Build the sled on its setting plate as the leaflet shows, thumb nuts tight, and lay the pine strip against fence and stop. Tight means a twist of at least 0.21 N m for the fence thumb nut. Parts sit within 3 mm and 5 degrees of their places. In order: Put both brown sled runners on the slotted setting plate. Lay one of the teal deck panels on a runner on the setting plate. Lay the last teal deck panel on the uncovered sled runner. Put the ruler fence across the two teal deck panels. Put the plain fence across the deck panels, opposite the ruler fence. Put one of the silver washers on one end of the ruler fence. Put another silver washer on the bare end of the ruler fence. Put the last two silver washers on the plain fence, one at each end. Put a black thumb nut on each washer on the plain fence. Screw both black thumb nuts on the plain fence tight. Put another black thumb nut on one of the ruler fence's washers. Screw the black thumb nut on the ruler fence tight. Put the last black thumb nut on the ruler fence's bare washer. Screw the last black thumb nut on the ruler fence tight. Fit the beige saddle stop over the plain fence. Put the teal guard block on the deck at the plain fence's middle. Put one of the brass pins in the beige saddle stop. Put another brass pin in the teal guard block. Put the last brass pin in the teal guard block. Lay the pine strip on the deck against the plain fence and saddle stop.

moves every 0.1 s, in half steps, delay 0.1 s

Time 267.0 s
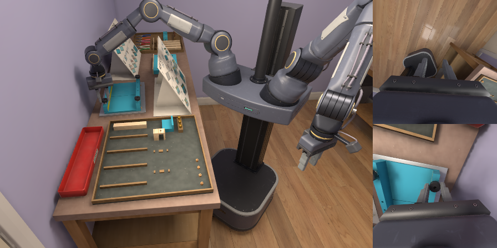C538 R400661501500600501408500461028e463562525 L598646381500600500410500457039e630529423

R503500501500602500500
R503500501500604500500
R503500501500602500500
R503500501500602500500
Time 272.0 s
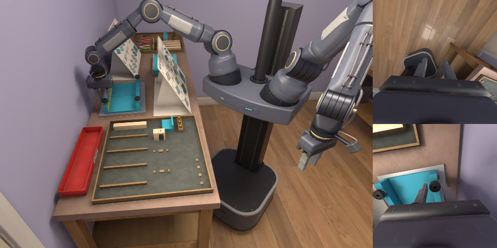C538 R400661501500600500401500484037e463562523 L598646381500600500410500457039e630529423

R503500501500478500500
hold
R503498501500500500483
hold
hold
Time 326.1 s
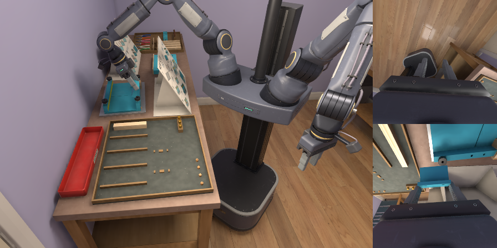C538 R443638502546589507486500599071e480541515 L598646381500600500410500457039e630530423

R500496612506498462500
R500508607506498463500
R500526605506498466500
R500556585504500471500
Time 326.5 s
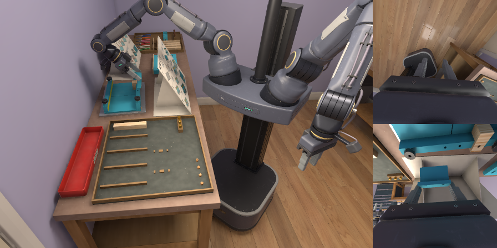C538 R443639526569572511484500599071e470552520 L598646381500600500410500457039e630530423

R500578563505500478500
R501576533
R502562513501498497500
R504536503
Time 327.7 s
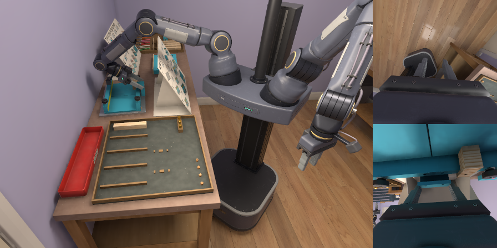C538 R442659537578561513484500599071e458575524 L598646381500600500410500457039e630530423

R498506501499500498500
R498508501
R498508501
R498506501
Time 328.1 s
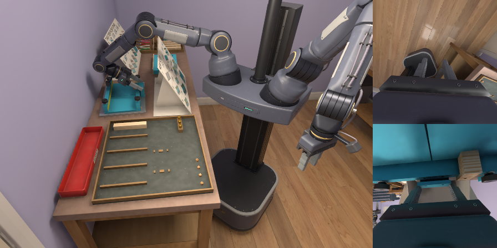C538 R441661537579560512485500599071e457578524 L598646381500600500410500457039e630530423

R498506501
R497506499
R498508501
R501506502
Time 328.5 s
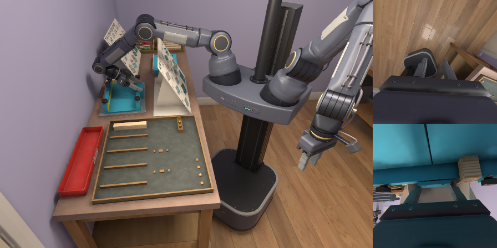C538 R440662537579560512485500599071e457580525 L598646381500600500410500457039e630530423

hold
R503498501
hold
hold
hold
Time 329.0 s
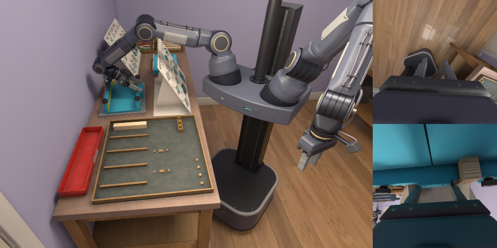C538 R440663537579560512485500599071e457580525 L598646381500600500410500457039e630530423

hold
hold
R501498502500500500514
R501498502500500500510
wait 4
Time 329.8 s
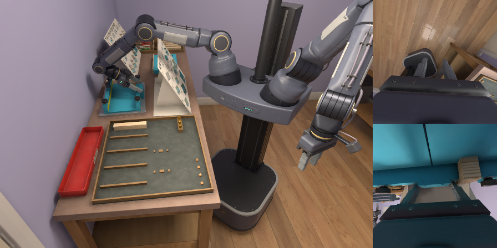C538 R440663537579560512485500599085e457581525 L598646381500600500410500457039e630530423

hold
hold
hold
hold
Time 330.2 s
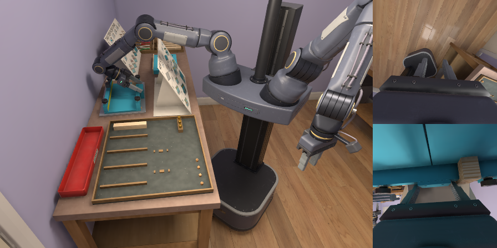C538 R440663537579560512485500599081e457581525 L598646381500600500410500457039e630530423

hold
R502474499
R504452494501502502460
R506446468501506506460
R510458439502512513460
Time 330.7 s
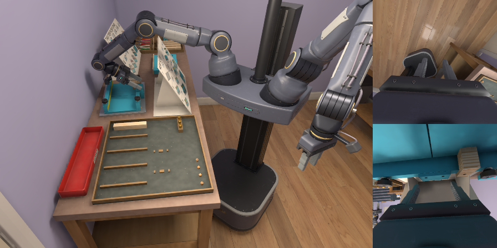C538 R440656536578561512486499599081e458577524 L598646381500600500410500457039e630530423

R512478416503516519460
R512494403502520521464
R513500395500520522500
R513502395501520524500
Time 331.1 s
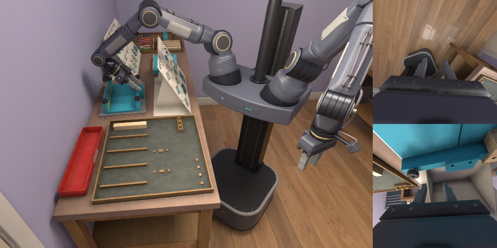C538 R443653517570571503499497600041e463564519 L598646381500600500410500457039e630530423

R514502397503520523500
R515502395503520523500
R518502397503522525500
R525502403503522525500
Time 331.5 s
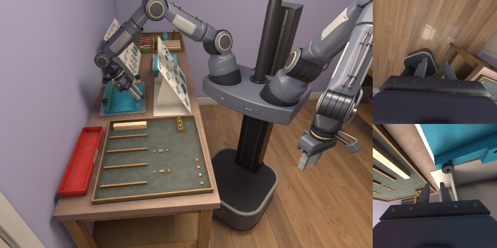C538 R446654494556583496514496599025e470555512 L598646381500600500410500457039e630530423

R536500411503522525500
R548500416504524527500
R555500430506522526500
R565500441508522525500
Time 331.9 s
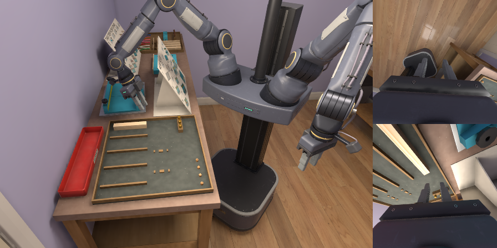C538 R454654475538592491532497595025e480545505 L598646381500600500410500457039e630530423

R574500452508522525500
R585500460511524526500e584456463
R590500474512522523500e590462462
R593500481511520522500
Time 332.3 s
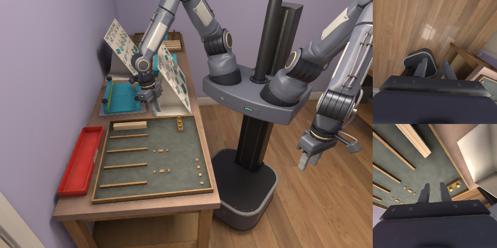C538 R471655464518598493548497588025e496535498 L598646381500600500410500457039e630529423

R595500489511520522500
R593504494510520520500
R568518498507514514500
R538532499505508506500
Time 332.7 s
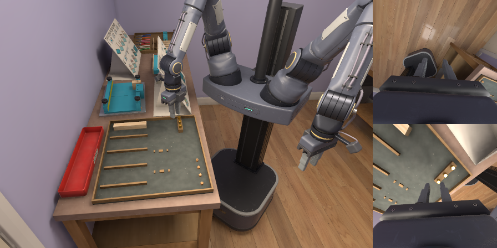C538 R491656462502600499560500580025e517530491 L598646381500600500410500457039e630530424

R514526502504504503500
R504508503
hold
hold
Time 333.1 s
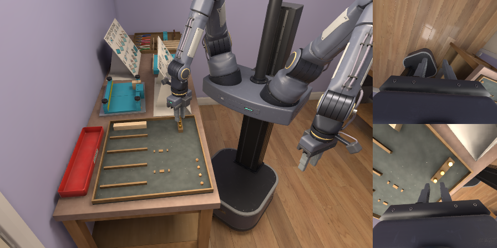C538 R494660462500600501563500578025e522532485 L598646381500600500410500457039e630530423

hold
hold
hold
R499500503
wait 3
R501518502497498499500
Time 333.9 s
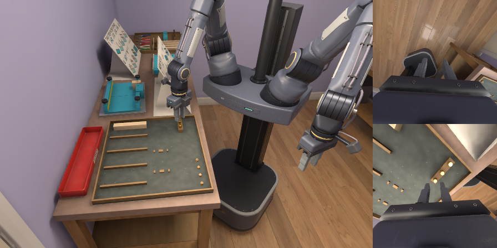C538 R494660462500600501563500578025e522532485 L598646381500600500410500457039e630530423

R502534504
R502538504
R502534504
R501528502
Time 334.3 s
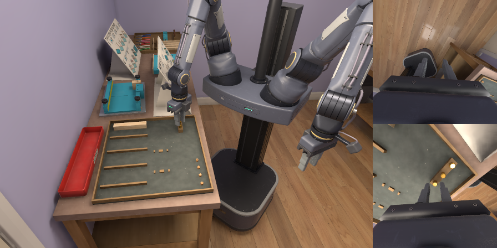C538 R494667462500600500562500579025e518535482 L598646381500600500410500457039e630530423

R501524502
R501512502
R499504503
hold
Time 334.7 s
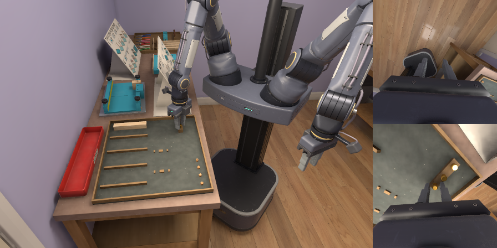C538 R494671462500600500562500579025e515539479 L598646381500600500410500457039e630530424

R501498502500500500482
R501498502
hold
hold
hold
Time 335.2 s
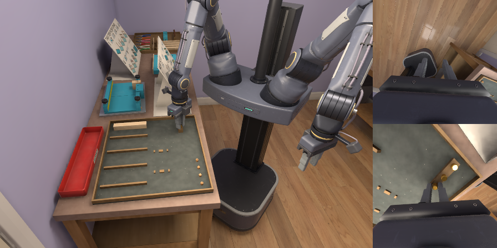C538 R494671462500600500562500579013e515539479 L598646381500600500410500457039e630530424

hold
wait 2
R499476503
R497450504
R494432505
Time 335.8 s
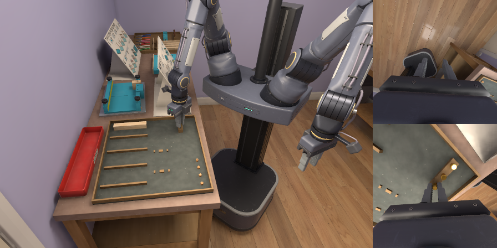C538 R494667462501600500562500579012e516537480 L598647381500600500410500457039e630530423

R489426505
R481422507
R473422509
R461424512500502500500
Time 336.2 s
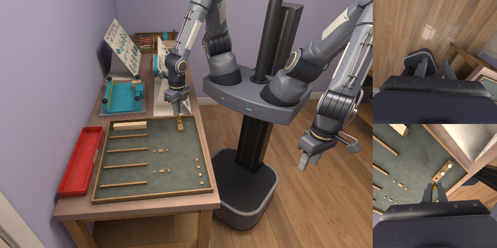C538 R491651463500600499562500579012e522528491 L598646381500600500410500457039e630530423

R452426515500504500500
R437430518500504500500
R426440521501504502500
R415448526501504502500
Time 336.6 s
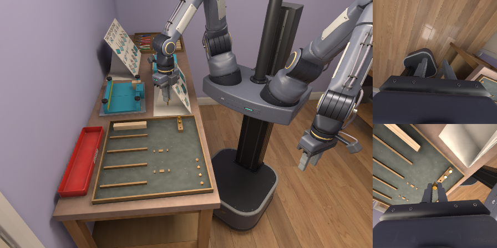C538 R479636466500600499564500577012e523523502 L598646381500600500410500457039e630530423

R411454533500504500500
R408460543500506500500
R409470556500506500500
R420484569500506500500
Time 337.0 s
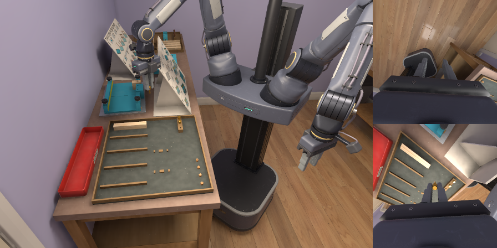C538 R460626473500600500567500574012e516523506 L598646381500600500410500457039e630530423

R427494578500506500500
R440506586501506502500
R451516591501506502500
R461524597500506500500
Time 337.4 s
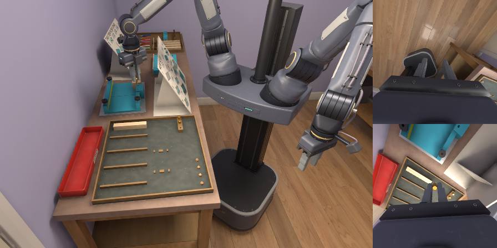C538 R444626491500600500570500571012e507524511 L598646381500600500410500457039e630530424

R470532597500506500500
R478538600
R483540597501504502500
R486542598501506502500
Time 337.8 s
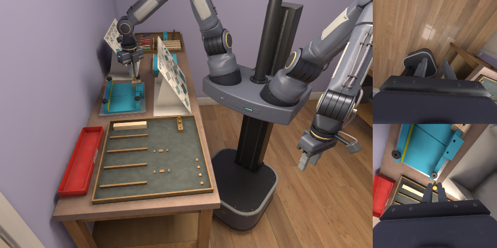C538 R438634512501600500572500569012e500526516 L598646381500600500410500457039e630530424

R488544597500506500500
R487544600500504500500
R487542596500504500500
R487542596500504500500
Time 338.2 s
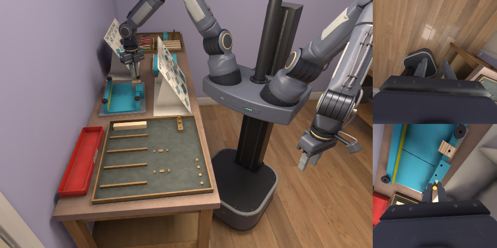C538 R435644533501600500575500566012e491530522 L598646381500600500410500457039e630530423

R490542597501504502500
R491534580501504502500
R493526557
R498514532500502500500
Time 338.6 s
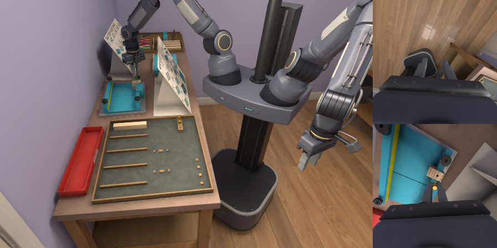C538 R432652551501600500577500564012e482537528 L598646381500600500410500457039e630530423

hold
hold
hold
R501498502
hold
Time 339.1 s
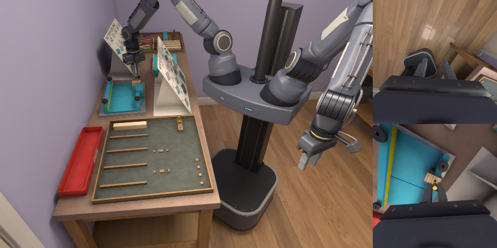C538 R432653554500600500577500563012e480538530 L598646381500600500410500457039e630530423

R503500501
R504506500
R504508500
R503508501501502502500
R501508502
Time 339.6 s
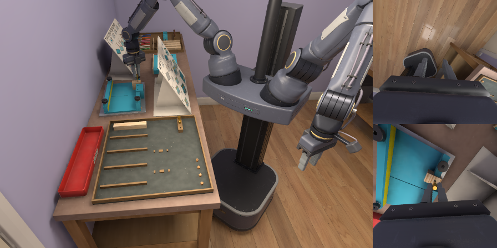C538 R432655554500600500577500563012e480539530 L598646381500600500410500457039e630530423

R502510499500500500500
R500510500
R501508502
R501508502
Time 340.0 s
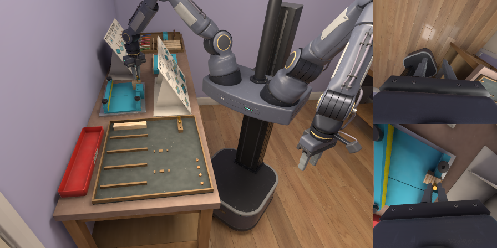C538 R432657554500600500578500563012e479540529 L598646381500600500410500457039e630530423

R503508501
R503508501
R503508501
R501510502
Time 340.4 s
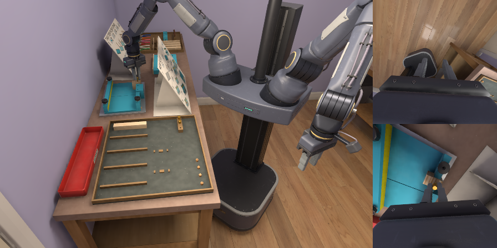C538 R432659554500600500578500563012e477541529 L598646381500600500410500457039e630530423

R501510502
R501508502
R503508501
R503506501
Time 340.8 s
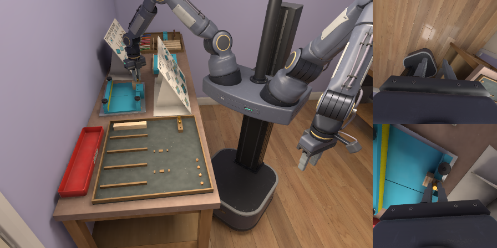C538 R432661554500600500578500563012e476543530 L598646381500600500410500457039e630530423

R501498502
hold
hold
hold
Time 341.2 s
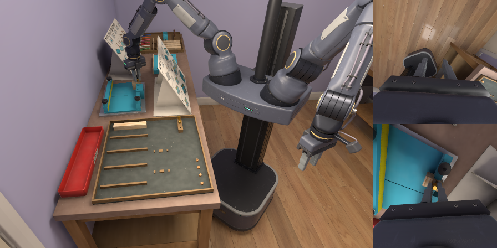C538 R432661554500600500578500563012e476543530 L598646381500600500410500457039e630530423

hold
hold
R503498501500500500515
R503498501500500500510
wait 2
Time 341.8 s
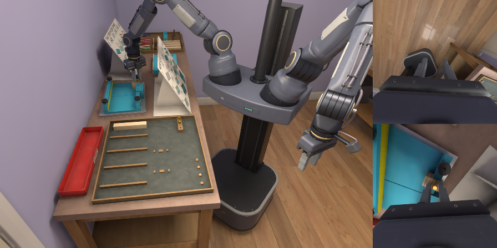C538 R432661554500600500578500563026e476543530 L598646381500600500410500457039e630530423

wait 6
R503500501
hold
R503498501
hold
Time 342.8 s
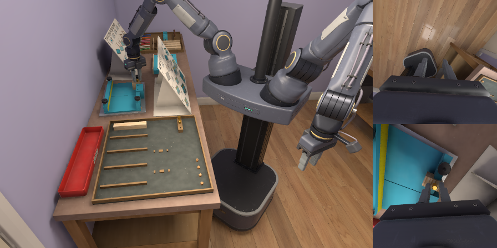C538 R432661554500600500578500563022e476543530 L598646381500600500410500457039e630530423

hold
R503474501
R502450495500500500503
R506446472
R510456444
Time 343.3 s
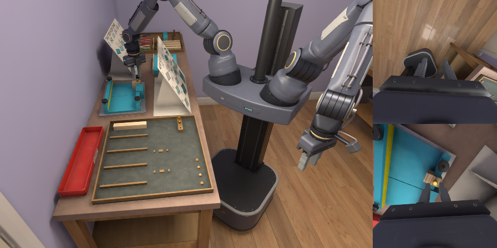C538 R432655553500600500578500563022e479540529 L598646381500600500410500457039e630530423

R515476417
R517498403500502500500
R517508398
R517508394
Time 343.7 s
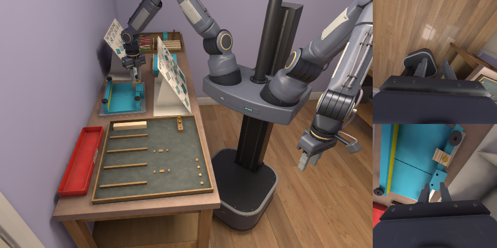C538 R435651534500600500578500562025e486535522 L598646381500600500410500457039e630530423

R517508395
R516508396
R517508398500502500500
R517508398
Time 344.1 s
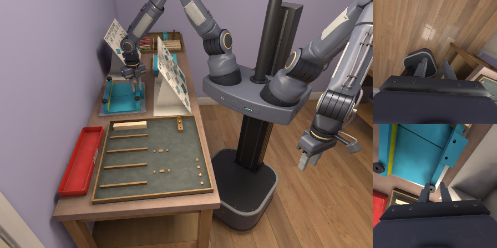C538 R439653511500600500578500562025e489535511 L598646381500600500410500457039e630530423

R517508398
R519508399
R527508397
R536508402
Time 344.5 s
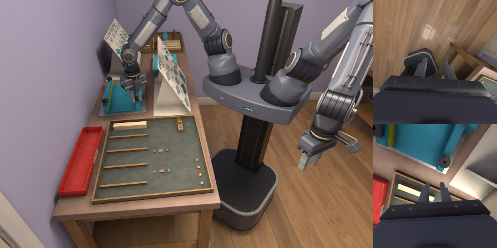C538 R443655488500600501579500562025e493537498 L598646381500600500410500457039e630530424

R551508414500502500500
R567508422
R583508441498502501500
R596508459
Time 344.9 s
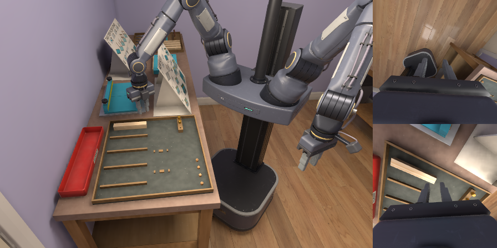C538 R455657470500600501579499561025e501539488 L598646381500600500410500457039e630530424

R601506483
R606506499
R606504510500502500500
R602504517
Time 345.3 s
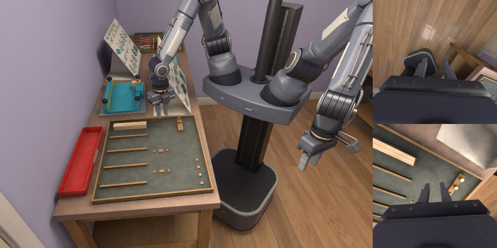C538 R477659467500600500580500560025e513535485 L598646381500600500410500457039e630530424

R582502517
R561502515
R533502508
hold
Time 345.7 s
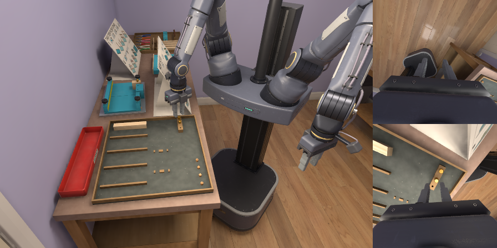C538 R493660470499600500580500560025e523531487 L598646381500600500410500457039e630530423

hold
hold
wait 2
R499498503
R497498504
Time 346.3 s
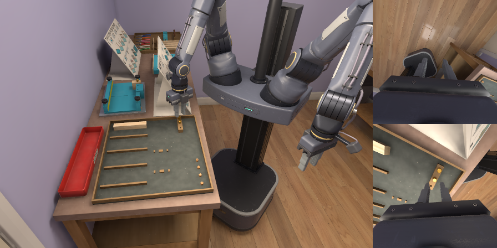C538 R494660470500600500580500560025e523531487 L598646381500600500410500457039e630530423

hold
hold
R501500502
R501502502
R500518504
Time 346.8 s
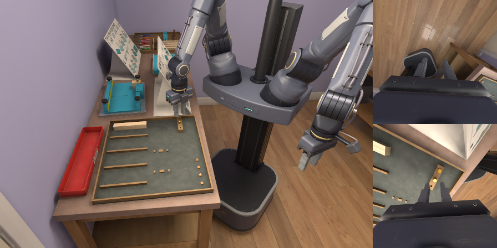C538 R494660470500600500580500560025e523531487 L598646381500600500410500457039e630530423

R500534504499500498500
R500538504
R499534503
R501530502
